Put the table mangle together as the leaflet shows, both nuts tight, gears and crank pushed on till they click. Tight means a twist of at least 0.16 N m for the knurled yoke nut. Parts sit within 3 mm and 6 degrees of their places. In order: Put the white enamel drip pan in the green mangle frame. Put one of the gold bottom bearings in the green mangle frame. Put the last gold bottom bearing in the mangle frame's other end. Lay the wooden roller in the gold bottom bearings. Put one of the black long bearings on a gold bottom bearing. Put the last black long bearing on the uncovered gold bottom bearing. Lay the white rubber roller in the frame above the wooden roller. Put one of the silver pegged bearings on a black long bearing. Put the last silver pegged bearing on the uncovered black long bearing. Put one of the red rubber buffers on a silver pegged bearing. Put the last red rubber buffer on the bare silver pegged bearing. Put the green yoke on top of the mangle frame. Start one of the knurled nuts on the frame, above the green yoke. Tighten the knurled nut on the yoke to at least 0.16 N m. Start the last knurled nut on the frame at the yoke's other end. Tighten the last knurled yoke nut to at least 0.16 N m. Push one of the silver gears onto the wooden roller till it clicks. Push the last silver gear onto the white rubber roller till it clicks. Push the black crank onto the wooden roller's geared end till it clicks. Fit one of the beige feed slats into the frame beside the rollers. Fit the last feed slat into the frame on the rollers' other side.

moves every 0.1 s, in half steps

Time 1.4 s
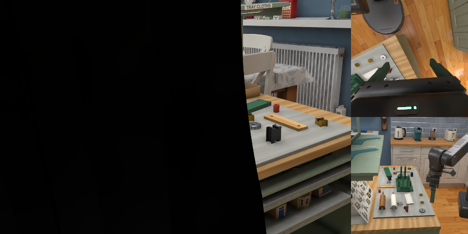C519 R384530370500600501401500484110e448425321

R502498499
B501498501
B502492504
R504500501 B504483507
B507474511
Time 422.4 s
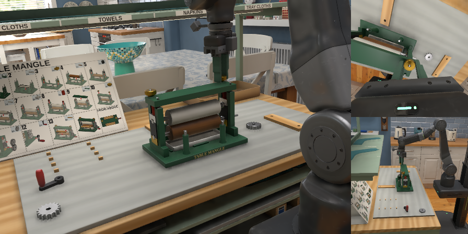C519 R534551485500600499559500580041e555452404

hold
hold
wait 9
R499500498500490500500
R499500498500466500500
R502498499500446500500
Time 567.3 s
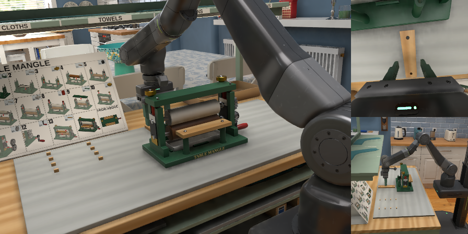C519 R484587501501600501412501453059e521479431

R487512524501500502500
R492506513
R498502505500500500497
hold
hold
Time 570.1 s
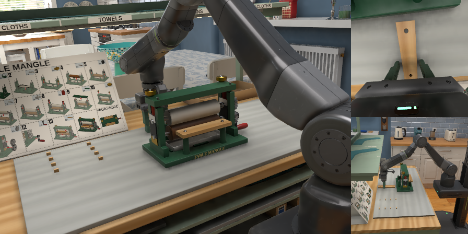C519 R482593504500600500412500453054e518484435

R501498497500500500494
hold
hold
R502498499500500500494
hold
R502498499500500500494
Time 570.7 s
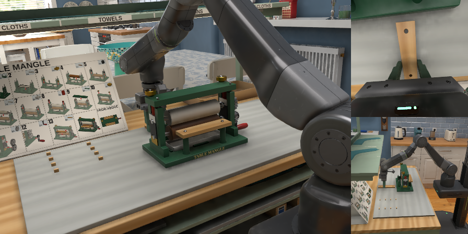C519 R482593504500600500412500453042e518484435

hold
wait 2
R502498499502500499494
hold
hold
R501492497
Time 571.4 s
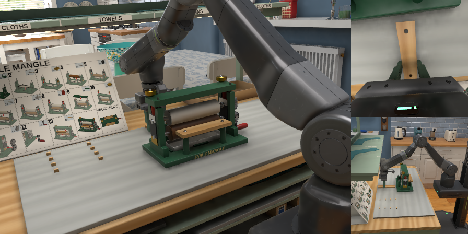C519 R482593504500600501412501453039e518484435

R501486497
R501478496500498500500
R501472496500494500500
R501470497500488500500
R504474499500480500500
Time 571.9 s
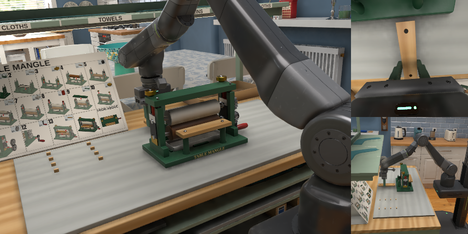C519 R482588503500600501414501449039e519481433

R506484498498474501500
R508490497498468501500
R509492495500464500500
R508492493500464500500
R508492493501464502500
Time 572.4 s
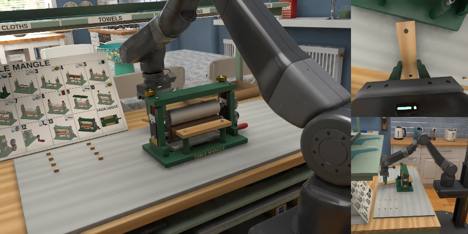C519 R484585502500600500433500426039e521479432

R508492493500462500500
R508494493500462500500
R506494494500464500500
R508494493500464500500
R510492492500464500500
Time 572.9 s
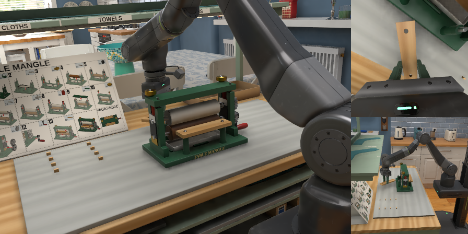C519 R485584501500600500462500407039e522477430

R512492491500464500500
R511492490498462501500
R512488487496462501500
R514484484496464499500
R513482478495464498500
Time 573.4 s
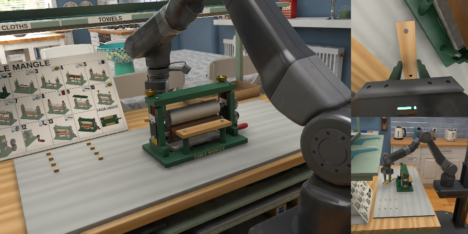C519 R488581498499600498496498400039e524475429

R512482474493464498500
R512480474491464499500
R513480476491464499500
R515480476491466499500
R514482474490466497500
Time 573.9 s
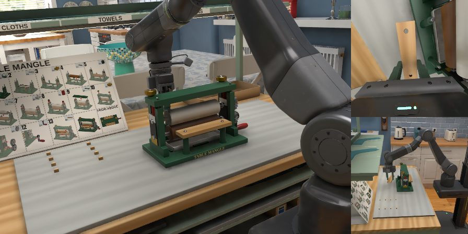C519 R492576492503600491529491405039e526471426

R515482471490470497500
R516482467488476496500
R519482463485484495500
R520484461485490493500
R522486460487496492500
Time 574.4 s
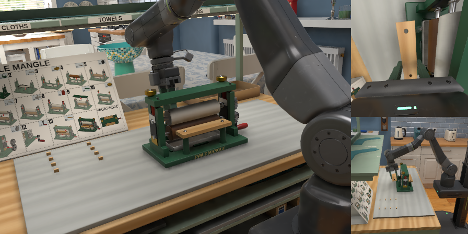C519 R496572483509598480547478414039e528469423

R521488465489500493500
R516494475
R511498483497500499500
R507500489
R504500494
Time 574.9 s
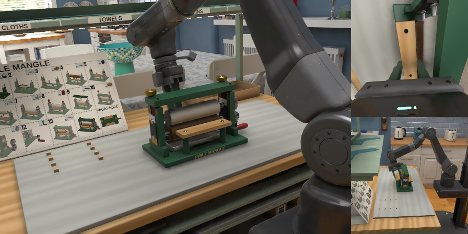C519 R499571477513596475546472416039e529467421

R503500497
hold
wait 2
R502500499
R503500497
R503502497
